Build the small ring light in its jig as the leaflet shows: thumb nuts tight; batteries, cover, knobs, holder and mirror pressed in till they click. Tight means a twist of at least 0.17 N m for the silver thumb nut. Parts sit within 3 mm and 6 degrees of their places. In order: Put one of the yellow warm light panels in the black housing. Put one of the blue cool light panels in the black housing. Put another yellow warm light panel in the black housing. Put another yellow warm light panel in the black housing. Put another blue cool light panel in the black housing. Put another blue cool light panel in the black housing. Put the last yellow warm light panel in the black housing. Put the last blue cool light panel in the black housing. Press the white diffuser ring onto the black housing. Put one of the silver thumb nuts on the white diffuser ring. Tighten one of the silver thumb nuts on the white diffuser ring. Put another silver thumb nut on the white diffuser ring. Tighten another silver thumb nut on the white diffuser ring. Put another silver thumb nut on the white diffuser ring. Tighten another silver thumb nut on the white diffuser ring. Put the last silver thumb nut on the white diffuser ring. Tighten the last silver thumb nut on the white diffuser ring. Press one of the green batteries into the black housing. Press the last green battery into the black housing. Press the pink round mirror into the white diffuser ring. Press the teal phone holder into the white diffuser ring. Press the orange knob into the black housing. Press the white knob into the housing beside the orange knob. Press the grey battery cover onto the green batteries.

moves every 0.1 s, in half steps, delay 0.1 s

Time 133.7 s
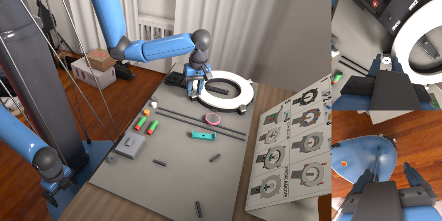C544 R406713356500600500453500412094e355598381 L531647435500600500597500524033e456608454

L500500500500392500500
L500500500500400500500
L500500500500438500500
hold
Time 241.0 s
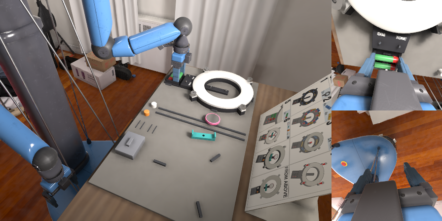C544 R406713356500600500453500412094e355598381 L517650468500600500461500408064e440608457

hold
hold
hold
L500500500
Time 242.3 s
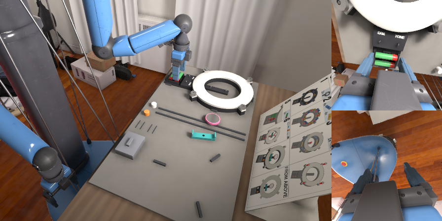C544 R406713356500600500453500412094e355598381 L517647468500600500461500408066e440608457

hold
hold
hold
L501502501
L501510501
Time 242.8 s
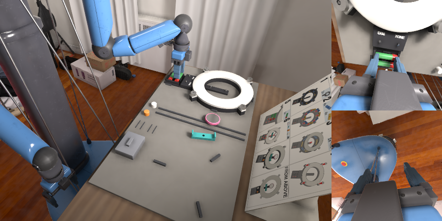C544 R406713356500600500453500412094e355598381 L517647468500600500461500408044e440608457

L500516500
L499518499
L499518499
hold
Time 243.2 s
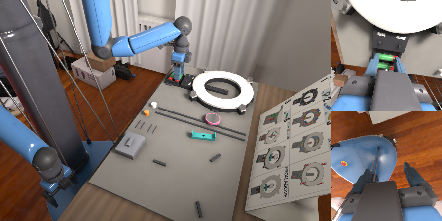C544 R406713356500600500453500412094e355598381 L517649468500600501461501408044e440608457

hold
hold
L499506499
L497498500
L497488500
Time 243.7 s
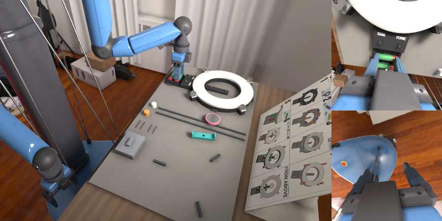C544 R406713356500600500453500412094e355598381 L517649468500600500461500408044e440608457

L501478499
L506466489500500497500
L510460476500500494523
L523472449
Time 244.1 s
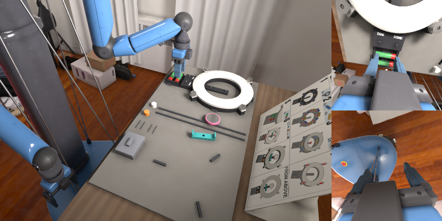C544 R406713356500600500453500412094e355598381 L518643466501600500461501408044e441609457

L538488424500500497500
L544496413499500499500
L542500409497500500500
L544502404499500501500
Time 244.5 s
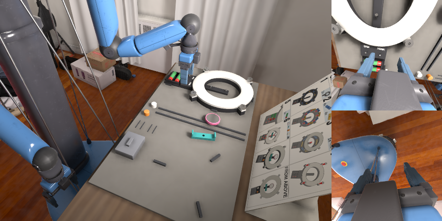C544 R406713356500600500453500412094e355598381 L526641450503600501461502408067e447608457

L544502402499500504500
L547500402499500504500
L548500403499500504500
L547498404
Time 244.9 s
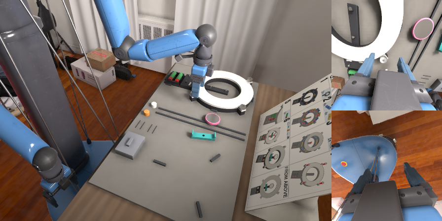C544 R406713356500600500453500412094e355598381 L534641431501600501461501408067e461607453

L545498406
L544506410
L538518419
L523528444
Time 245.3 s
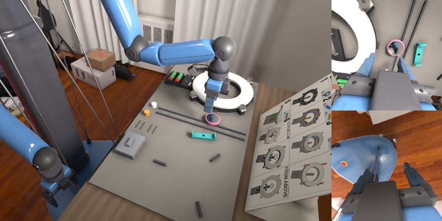C544 R406713356500600500453500412094e355598381 L546642409499600500461500408067e474602443

L509532472
L503520492
L501506499
hold
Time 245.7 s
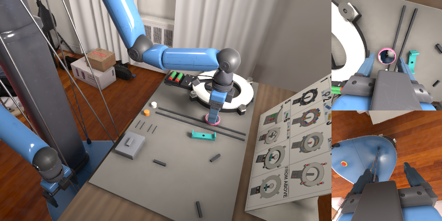C544 R406713356500600500453500412094e355598381 L548647403500600500461500408067e478600440

hold
L497512500
L496524499
L497528500
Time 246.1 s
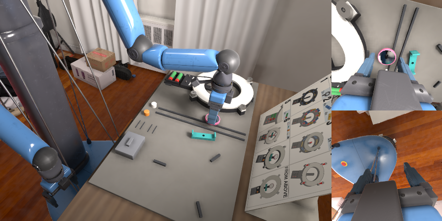C544 R406713356500600500453500412094e355598381 L548648403500600500461500408067e477600440

L497522500
L500512500
L500504500
hold
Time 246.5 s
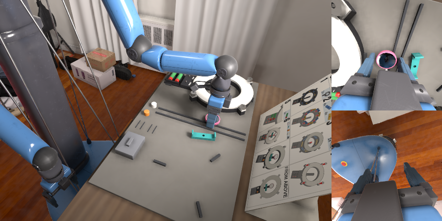C544 R406713356500600500453500412094e355598381 L547653403500600500461500408067e477600440

L500500500500500500460
L500500500500500500460
L500500500500500500460
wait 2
L500498500500500500460
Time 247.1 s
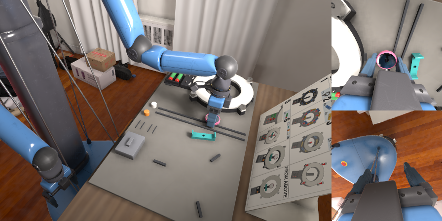C544 R406713356500600500453500412094e355598381 L547653403500600500461500408054e477600440

L500498500500500500490
L500498500500500500490
L500500500500500500490
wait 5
L499490501
L499480501
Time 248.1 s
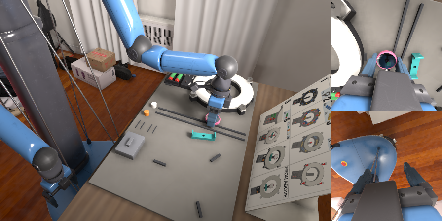C544 R406713356500600500453500412094e355598381 L547653403500600500461500408054e477600440

L501466504500498500500
L505454511500496500500
L516458537501492501500
L529470567501488501500
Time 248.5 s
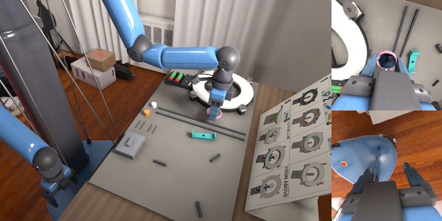C544 R406713356500600500453500412094e355598381 L548645405500600500463500407054e477600440

L541484585500486500500
L548494593501486499500
L550498597501484499500
L547496597500484500500
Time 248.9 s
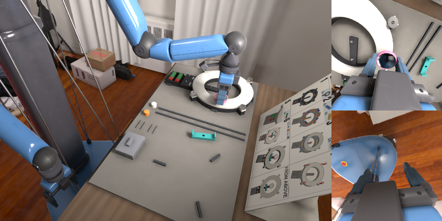C544 R406713356500600500453500412094e355598381 L557642424500600500474500404054e482599445

L547500594500486500500
L544506588501488499500
L530514563501490499500
L516520534501492499500
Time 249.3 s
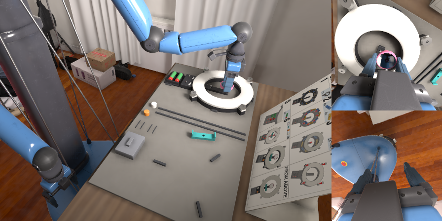C544 R406713356500600500453500412094e355598381 L566642442499600500483500401054e488597452

L505514514
hold
hold
hold
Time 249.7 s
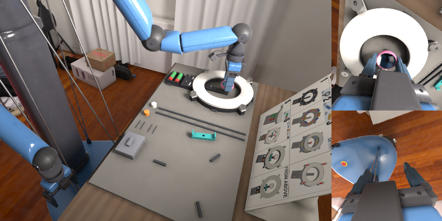C544 R406713356500600500453500412094e355598381 L568645447500600500486500401054e489596454

L501508501
L501516501
L501516501499500499500
L500512500
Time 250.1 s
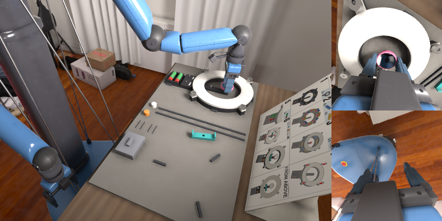C544 R406713356500600500453500412094e355598381 L569648447500600500486500401054e489596454

L500508500
L500508500
hold
hold
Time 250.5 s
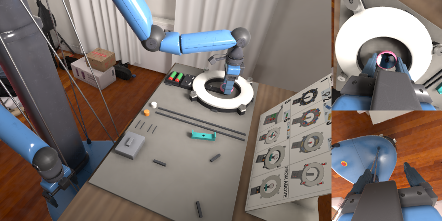C544 R406713356500600500453500412094e355598381 L569649447501600500486500401054e489597454

hold
L499506499
L499514499
L499516499
L499518499
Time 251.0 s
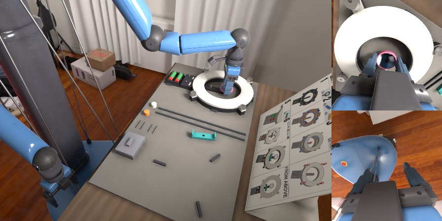C544 R406713356500600500453500412094e355598381 L569650447501600500486500401054e489596454

hold
hold
L499512499
L497506500
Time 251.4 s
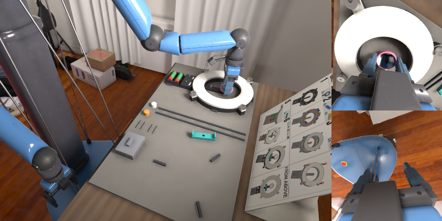C544 R406713356500600500453500412094e355598381 L569650447501600500486501401054e489596454

L499502499
L499498499
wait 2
L499502499
L500504500499500501514
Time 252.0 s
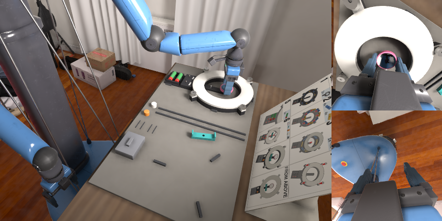C544 R406713356500600500453500412094e355598381 L569650447501600500486501401054e488597454

L500504500499500501510
hold
hold
L500500500
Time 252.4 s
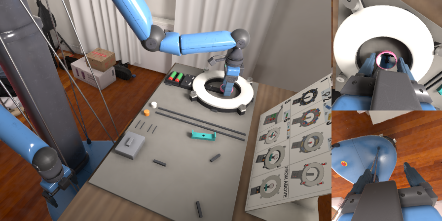C544 R406713356500600500453500412094e355598381 L568651447500600500486500401068e489597454

hold
hold
hold
hold
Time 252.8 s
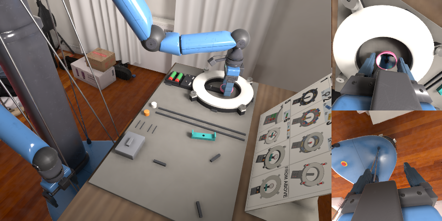C544 R406713356500600500453500412094e355598381 L568651447500600500486500401064e489597454

L500486500
L499472499
L493462490
L488460476500500500468
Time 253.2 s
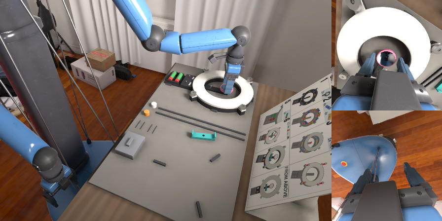C544 R406713356500600500453500412094e355598381 L568647446500600500486500401064e489597454

L475472449
L462488423
L453496412
L453498409
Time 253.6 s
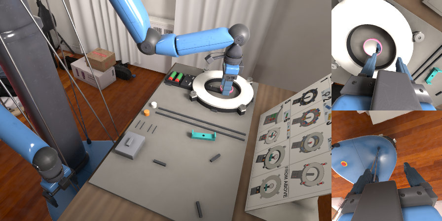C544 R406713356500600500453500412094e355598381 L563642436501600500486500401057e485598450

L455498410499498501500
L456500412
L456500412
L455500410
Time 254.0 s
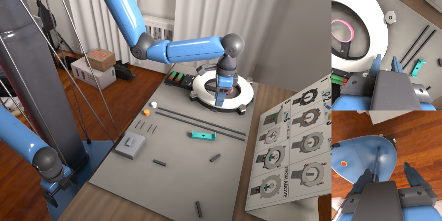C544 R406713356500600500453500412094e355598381 L552642414500600500487500401032e480600444

L452500410
L449500410
L452502413501498501500
L459508420
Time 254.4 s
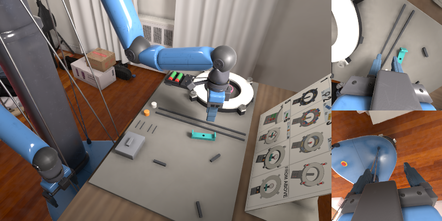C544 R406713356500600500453500412094e355598381 L541642394500600500488500401032e476600437

L473518443
L486524472
L496516490
L499506499
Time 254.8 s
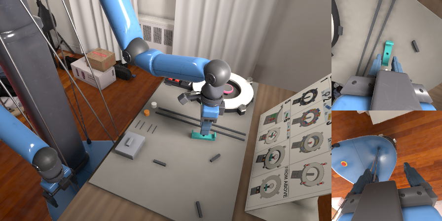C544 R406713356500600500453500412094e355598381 L536646383500600501488501401032e475599432

hold
hold
L500510500
L500524500
